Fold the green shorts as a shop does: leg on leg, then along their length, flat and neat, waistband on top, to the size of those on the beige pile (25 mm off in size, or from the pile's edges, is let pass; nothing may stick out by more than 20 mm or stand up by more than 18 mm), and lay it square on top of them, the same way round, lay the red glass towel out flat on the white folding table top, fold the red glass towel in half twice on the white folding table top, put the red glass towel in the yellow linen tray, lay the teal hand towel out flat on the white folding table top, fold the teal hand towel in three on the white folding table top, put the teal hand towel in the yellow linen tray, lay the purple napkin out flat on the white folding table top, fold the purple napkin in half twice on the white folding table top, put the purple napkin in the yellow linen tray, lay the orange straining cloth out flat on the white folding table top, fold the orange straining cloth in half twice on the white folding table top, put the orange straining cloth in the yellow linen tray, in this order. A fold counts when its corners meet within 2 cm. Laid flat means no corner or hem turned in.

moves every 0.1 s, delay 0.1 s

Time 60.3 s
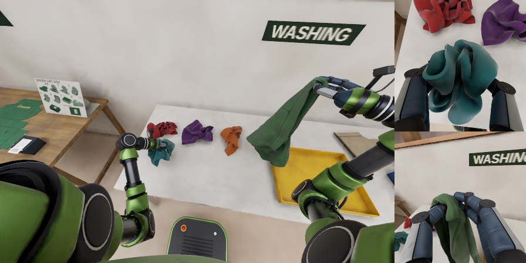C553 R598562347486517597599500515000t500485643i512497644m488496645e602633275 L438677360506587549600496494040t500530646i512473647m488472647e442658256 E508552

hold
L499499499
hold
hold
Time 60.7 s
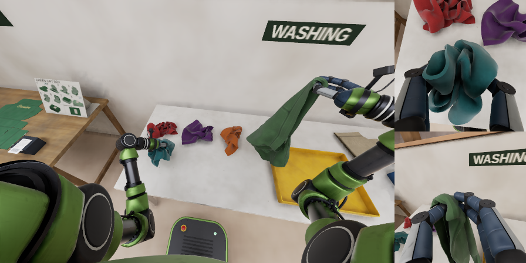C553 R598562347486517597599500515000t500485643i512497644m488496645e602633275 L438677360506587549600496494040t500530646i512473647m488472647e442658256 E508552

hold
hold
hold
L492501498
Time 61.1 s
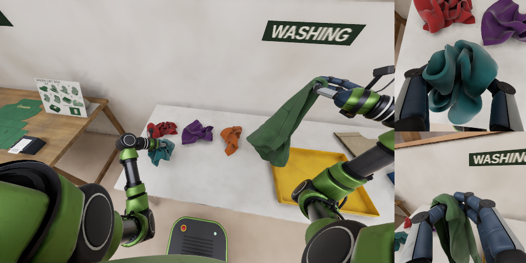C553 R598562347486517597599500515000t500485643i512497644m488496645e602633275 L438677360507587549600496494040t500530646i512473647m488472647e442658256 E508552

L484503498498498499500
L473507497496496498500
L466510496494495498500
L461514494492494498500
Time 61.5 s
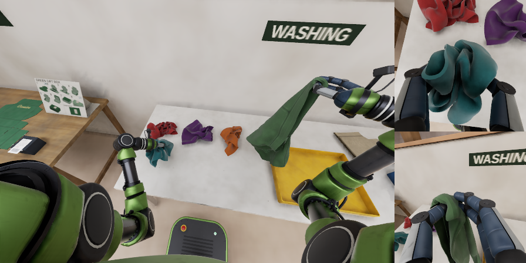C553 R598562347486517597599500515000t500485643i512497644m488496645e602633276 L434678360506588547600495496040t500530646i512473647m488472647e441658257 E508552

L461517492492493498500
L462519491492493498500
L464521491492492499500
L467523490491492499500
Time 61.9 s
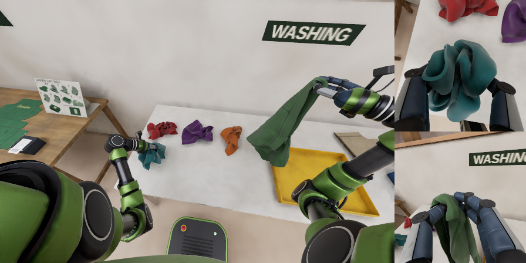C553 R598562347486517597599500515000t500485643i512497644m488496645e602633275 L421684357506592540600492505040t500530646i512473647m488472647e438657260 E508552

L470526489490492498500
L473529488491492498500
L475532487491492498500
L479534486493492499500
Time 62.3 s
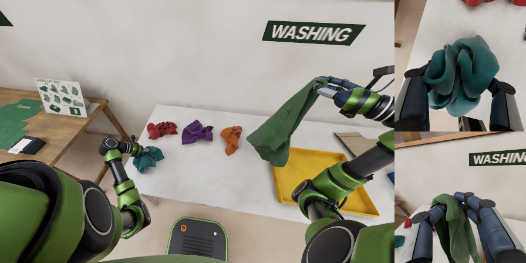C553 R598562347486517597599500515000t500485643i512497644m488496645e602633275 L410693354505595530598490515040t500529646i512473647m488472647e436657263 E508552

L483534486494492499500
L488530488496493499500
L492524490497495500500
L496514494498497500500
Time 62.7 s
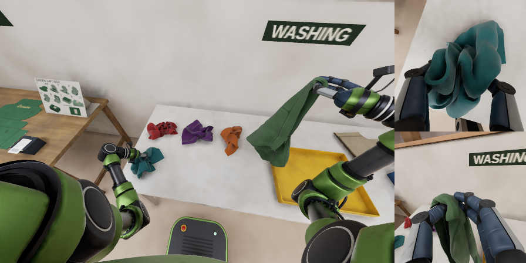C553 R598562347486517597599500515000t500485643i512497644m488496645e602633275 L403705349504597523596490525040t500529646i512473647m488472647e435657262 E508552

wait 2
L499500499
hold
Lt500499500i500499500
L500500499t500510503i500489503m500490503
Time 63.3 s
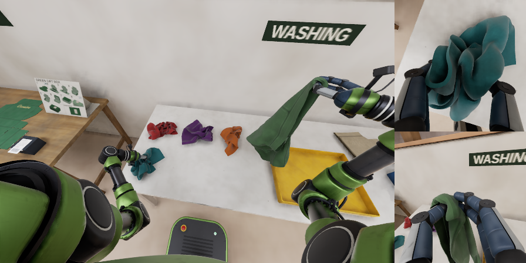C553 R598562347486517597599500515000t500485643i512497644m488496645e602633275 L402709348504598521596491527040t500529646i512473647m488472647e435657262 E508552

Lt500526503i500469503m500472503
Lt500542500i500461501m500457500
Li500468498
Lt500523496i500477496m500477496
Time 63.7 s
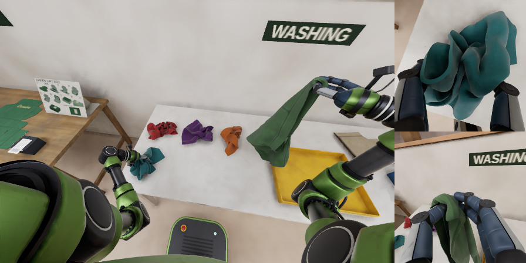C553 R598562347486517597599500515000t500485643i512497644m488496645e602633275 L402709348504598521596491528101t500560649i512442650m488441650e435657262 E508552

Li500488497
hold
hold
Lt500501500
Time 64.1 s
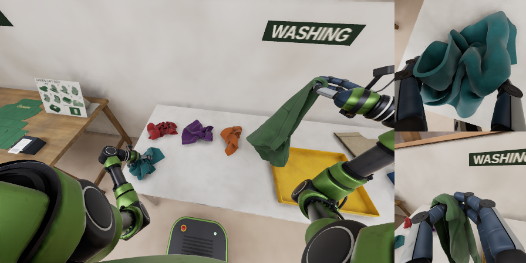C553 R598562347486517597599500515000t500485643i512497644m488496645e602633275 L402709348504598521596491528126t500574646i512426647m488426647e435657262 E508552

hold
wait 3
L499490499
L499480499
L499465500
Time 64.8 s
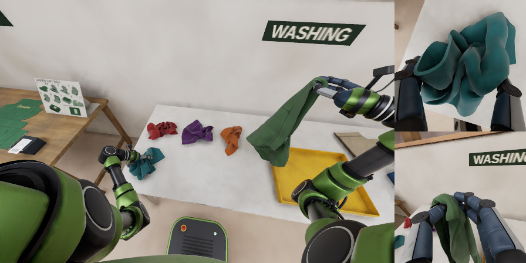C553 R598562347486517597599500515000t500485643i512497644m488496645e602633275 L402707348504598521596491528126t500575646i512426647m488426647e435657262 E508552

L500455500
L500448501
L502447501500501500500
L507449506503504501500
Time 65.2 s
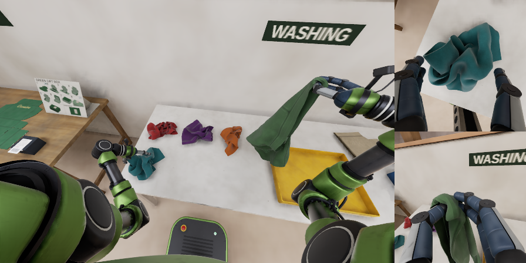C553 R598562347486517597599500515000t500485643i512497644m488496645e602633276 L402692348503598521596491528126t500575646i512426647m488426647e434656263 E508552

L515454511506507502500
L525462517508509502500
L533469522508509502500
L539476525507508501500
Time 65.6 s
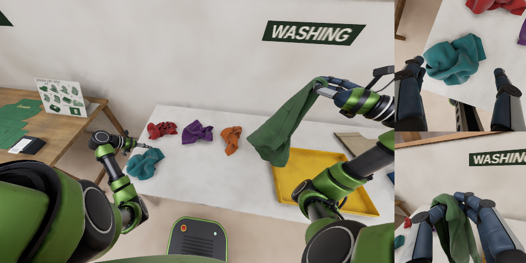C553 R598562347486517597599500515000t500485643i512497644m488496645e602633275 L408677353503596527598492519126t500575646i512426647m488426647e433656266 E508552

L541480527507507501500
L543482527506507501500
L543484527506507501500
L543486527506506501500
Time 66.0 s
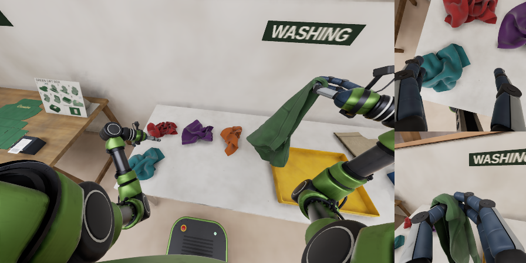C553 R598562347486517597599500515000t500485643i512497644m488496645e602633275 L423670363504594534599493510126t500575646i512426647m488426647e435655270 E508552

L544489527506506501500
L544490527506506501500
L544491528506506501500
L544493528506507501500
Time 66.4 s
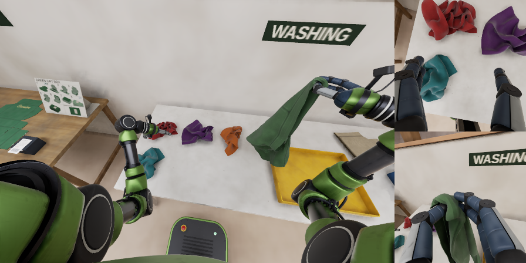C553 R598562347486517597599500515000t500485643i512497644m488496645e602633275 L439666373505592540600494502126t500575646i512426647m488426647e437654274 E508552

L544495527506507501500
L544496527506506501500
L544497527505505501500
L545498527504504501500
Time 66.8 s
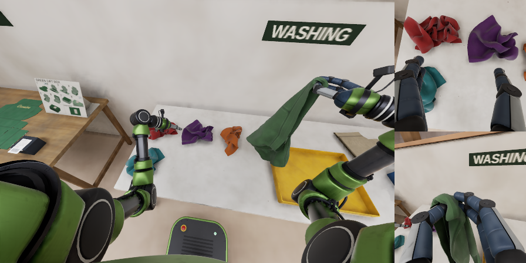C553 R598562347486517597599500515000t500485643i512497644m488496645e602633275 L454664383506589545600496494126t500575646i512426647m488426647e441653280 E508552

L546500526503504501500
L546501526502503501500
L546503525502503501500
L546503525502503501500
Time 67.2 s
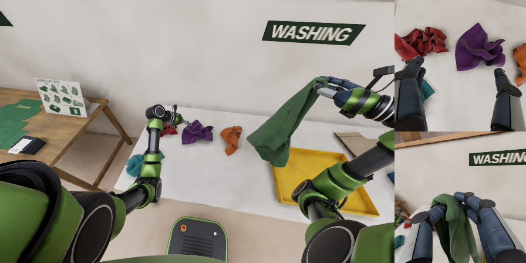C553 R598562347486517597599500515000t500485643i512497644m488496645e602633275 L471664393507588548599498490126t500575646i512426647m488426647e445650287 E508552

L544504525502503501500
L537503521502503501500
L528503516
L517502508
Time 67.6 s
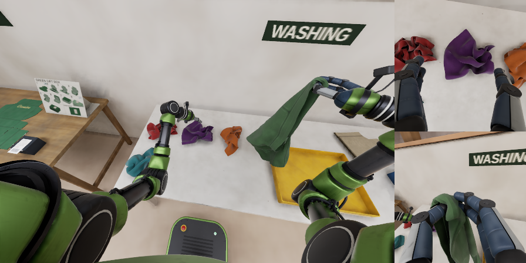C552 R602559351485517597599500515000t500485643i512497644m488496645e606630280 L489663405506587549599500487126t500575646i512426647m488426647e455643298 E508552

hold
hold
hold
hold
hold
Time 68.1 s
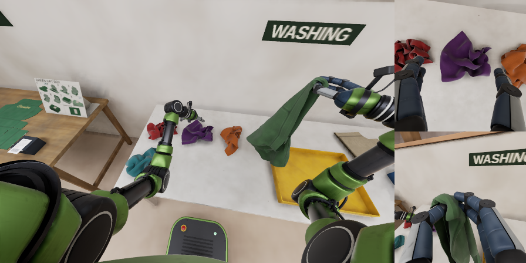C552 R601559351485517597599500515000t500485643i512497644m488496645e606630280 L492663407507587549599500487126t500575646i512426647m488426647e457641300 E508552

hold
R499503499e499504501 L499504499e500503501
R498510498e499511501 L499510499e500510501
R498518498e499519501 L499519499e500518501
R498525499e498525500 L499526499e500523501
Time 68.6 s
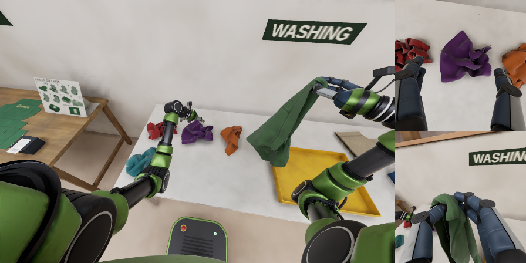C552 R602562349485517597599500515000t500485643i512497644m488496645e606632278 L493666406507587549599500486126t500575646i512426647m488426647e457643299 E508552

R499529499e496529498 L499530499e500526500
R499528499e497528499 L499529499e500526500
R499526498e499527500 L498526499e500525501
R498525498e499526501 L498525499e500525501
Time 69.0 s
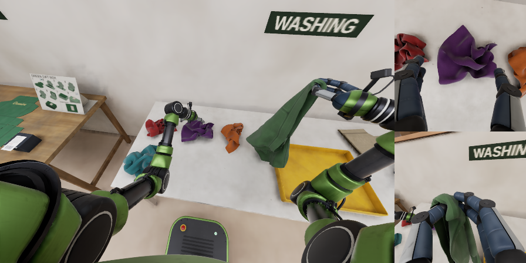C552 R599566352485517597599500516000t500485643i512497644m488496645e603635279 L489670407507587549599500487126t500575646i512426647m488426647e454646300 E508552

R498525498e499526501 L499525499e500525501
R498524499e500525502 L499524499e500525502
R499523499e500525502 L499524499e500525502
R499524499e500525501 L499524499e500525501
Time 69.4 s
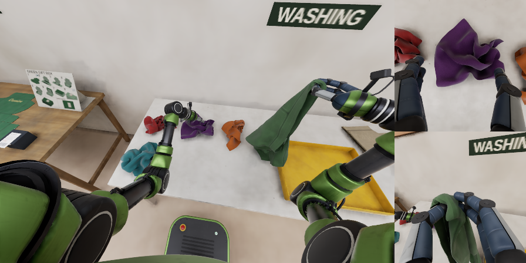C552 R603565349485517597599500515000t500485643i512497644m488496645e606635276 L494670405507587549599500486126t500575646i512426647m488426647e458645298 E508552

R499523499e500525501 L499524499e500525501
R498522498e501524502 L499523499e500525502
R498518498e504521505 L499518499e500524503
R498511498 L499511499
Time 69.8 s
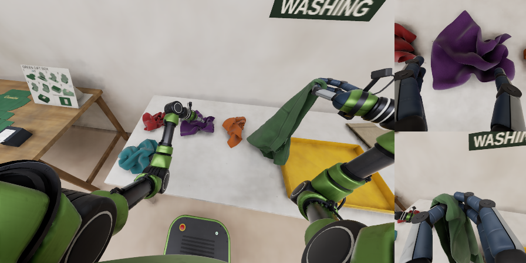C551 R598561351486517597599500514000t500485643i512497644m488496645e601631279 L489666408507587549599500486126t500575646i512426647m488426647e453642301 E508552

R499504499
hold
hold
hold
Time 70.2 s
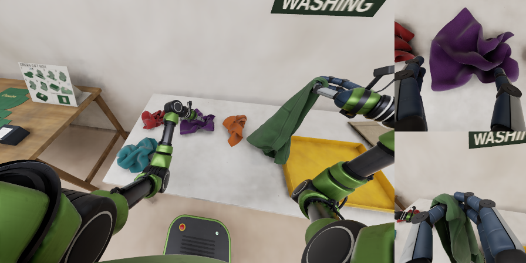C552 R599564348486517597599500515000t500485643i512497644m488496645e603635276 L490668404507587549599500486126t500575646i512426647m488426647e454646298 E508552

hold
hold
hold
L499504500
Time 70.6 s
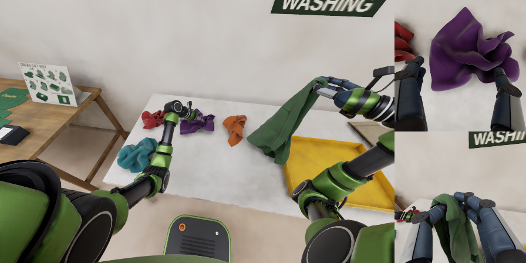C552 R599562349486517597599500514000t500485643i512497644m488496645e603633277 L490667405507587549599500486126t500575646i512426647m488426647e454645299 E508552

L499509501
L499517503
L499521504
L499521504
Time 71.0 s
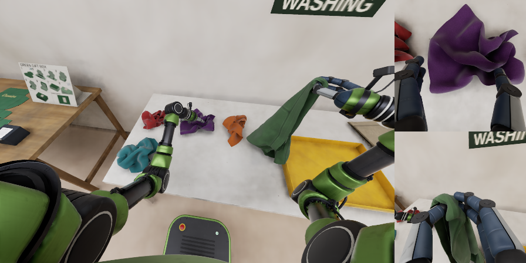C552 R599562349486517597599500514000t500485643i512497644m488496645e603633277 L490671406507587549599500486126t500575646i512426647m488426647e454645299 E508552

L499516502
L499509501
hold
hold
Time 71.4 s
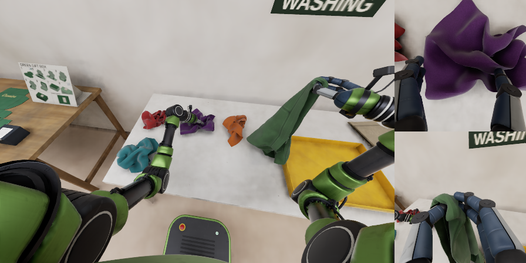C552 R599564348486517597599500515000t500485643i512497644m488496645e603635276 L490678406507587549599500486126t500575646i512426647m488426647e454647297 E508552

hold
hold
hold
L499501499
L499503499
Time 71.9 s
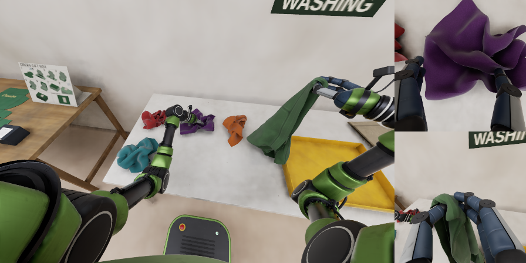C552 R599562349486517597599500514000t500485643i512497644m488496645e603633277 L490676407507587549599500486126t500575646i512426647m488426647e454645299 E508552

L500505499
L500506499
L500506499
L499507499
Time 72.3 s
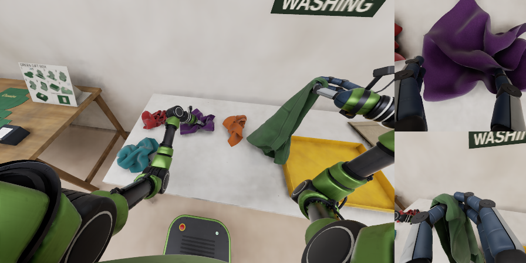C552 R599562349486517597599500514000t500485643i512497644m488496645e603633277 L490678407507587549599500486126t500575646i512426647m488426647e454645298 E508552

L499506499
L499506499
L499506499
L499506499
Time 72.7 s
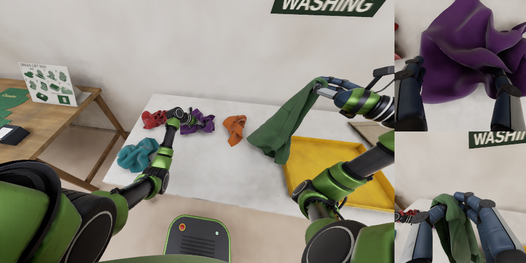C552 R599562349486517597599500514000t500485643i512497644m488496645e603633277 L490681407507587549599500486126t500575646i512426647m488426647e454645298 E508552

L499506499
L499506499
L499506499
L499506499
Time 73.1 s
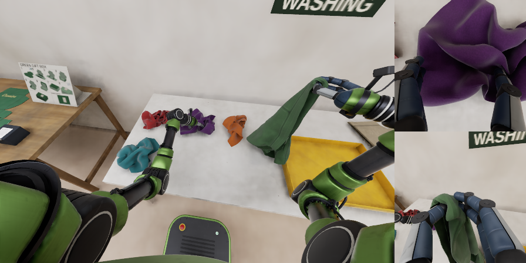C552 R599562349486517597599500514000t500485643i512497644m488496645e603633277 L490683407507587549599500486126t500575646i512426647m488426647e454645298 E508552

L499507499
L500507499
L500507499
L499499499
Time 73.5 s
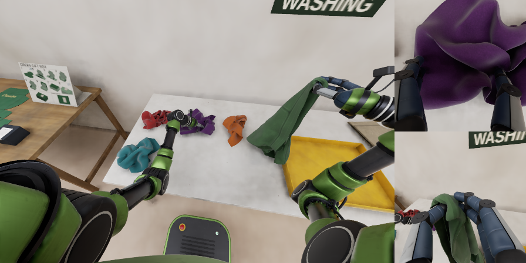C552 R599562349486517597599500514000t500485643i512497644m488496645e603634277 L491685407507587550599500486126t500575646i512426647m488425646e454646297 E508552

Lm500501501
Lm500502501
hold
hold
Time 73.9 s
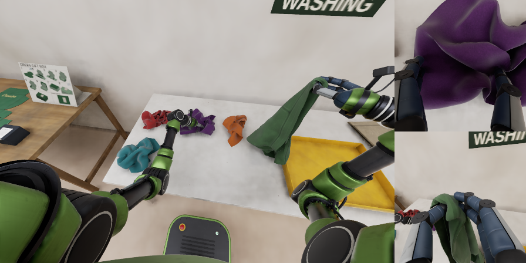C552 R599562349486517597599500514000t500485643i512497644m488496645e603634277 L490685407507587549599500486126t500575646i512426647m488425646e454646297 E508552

Lm500502500
hold
hold
hold
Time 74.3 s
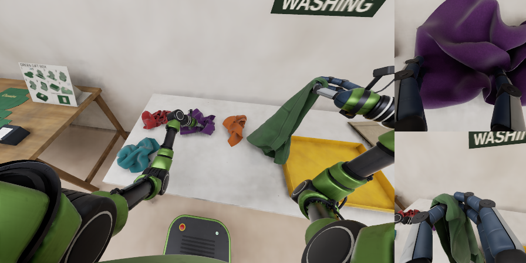C552 R599562349486517597599500514000t500485643i512497644m488496645e603634277 L490685407507587549599500486126t500575646i512426647m488427646e454646297 E508552

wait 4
Lm500500501
hold
hold
hold
Lt500499500i500501500m500502500
Lt500495500i500505500m500505500
hold
Lt500495500i500505500m500504500
Lt500496500i500504500m500505500
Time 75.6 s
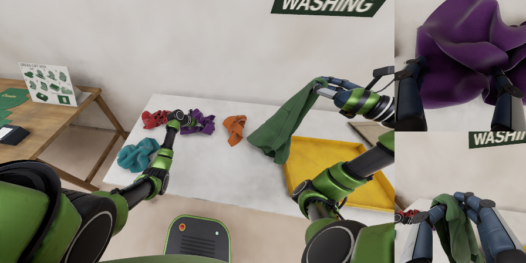C552 R599562349486517597599500514000t500485643i512497644m488496645e603634277 L490685407507587549599500486125t500571646i512430647m488429647e454646297 E508552

Lt500496500i500505500m500505500
Lt500496500i500504500m500505500
Lt500496500i500504500m500505500
Lt500496500i500504500m500505500
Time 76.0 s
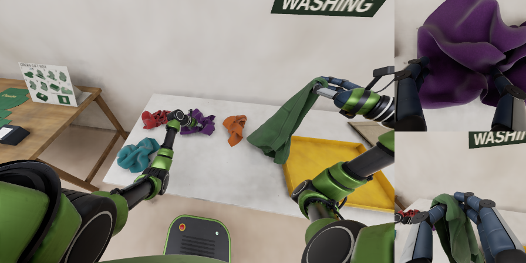C552 R599562349486517597599500514000t500485643i512497644m488496645e603634277 L490685407507587549599500486114t500566646i512436647m488434646e454646297 E508552

Lt500496500i500504500m500506500
Lt500496500i500504500m500506501
Lt500496500i500504500m500506501
Lt500496500i500504500m500506501
Lt500496500i500504500
Lt500496500i500504500m500506500
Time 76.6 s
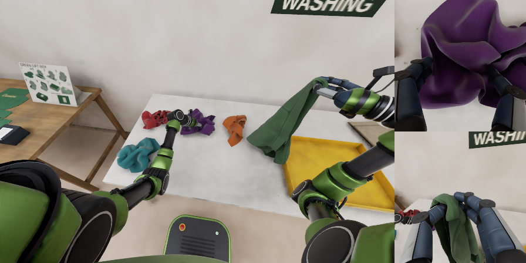C552 R599562349486517597599500514000t500485643i512497644m488496645e603634277 L490685407507587549599500486101t500559646i512443647m488439646e454646297 E508552

Lt500496500i500504500
Lt500496500i500505500m500506500
Lt500496500i500505500m500506501
Lt500495500i500505500m500507501
Lt500495500i500505500
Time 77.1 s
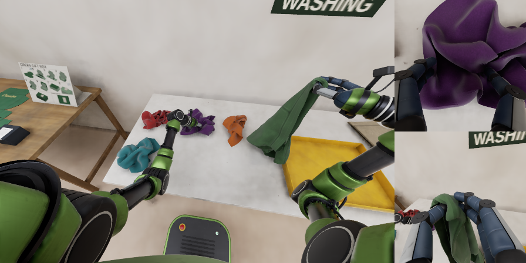C552 R599562349486517597599500514000t500485643i512497644m488496645e603634277 L490685407507587549599500486091t500554646i512449647m488443646e454646297 E508552

Lt500495500i500505500
Lt500495500i500505500m500506500
Lt500495500i500505500
Lt500495500i500505500
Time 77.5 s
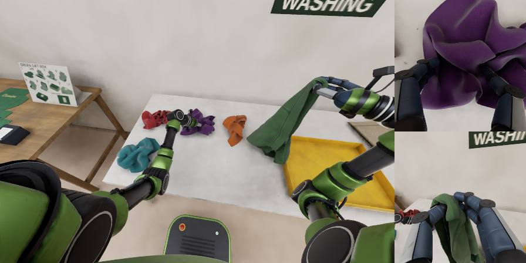C552 R599562349486517597599500514000t500485643i512497644m488496645e603634277 L490685407507587549599501486081t500548646i512455647m488446646e454646298 E508552

Lt500495500i500505500m500506501
Lt500495500i500505500m500506501
Lt500495500i500505500
Lt500495500i500505500
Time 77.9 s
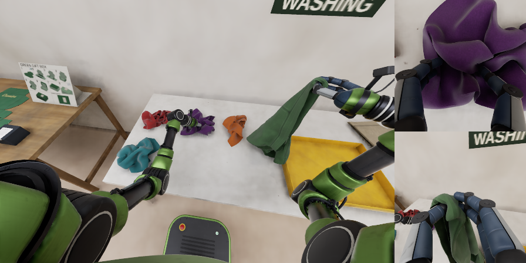C552 R599562349486517597599500514000t500485643i512497644m488496645e603634277 L490685407507587549599501486072t500543646i512460647m488449646e454646298 E508552

Lt500495500i500505500m500505500
Lt500495500i500505500
Lt500495500i500505500m500505500
Lt500495500i500505500m500506500
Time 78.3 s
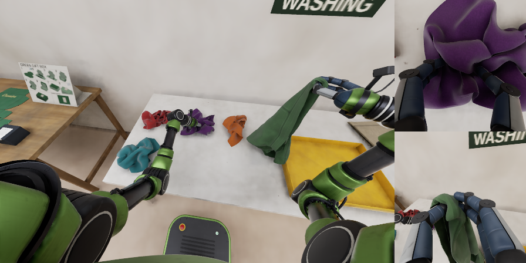C552 R599562349486517597599500514000t500485643i512497644m488496645e603634277 L490685407507587549599501486063t500538646i512465647m488450646e454646298 E508552

Lt500495500i500505500
Lt500495500i500505500
Lt500495500i500505500m500506501
Lt500495500i500505500
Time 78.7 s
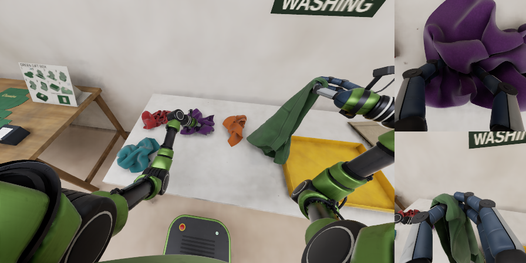C552 R599562349486517597599500514000t500485643i512497644m488496645e603634277 L490685407507587549599501486053t500532646i512471647m488453646e454646298 E508552

Lt500495500i500505500
Lt500495500i500505500m500505500
Lt500494500i500505500
Lt500494500i500505500m500505500
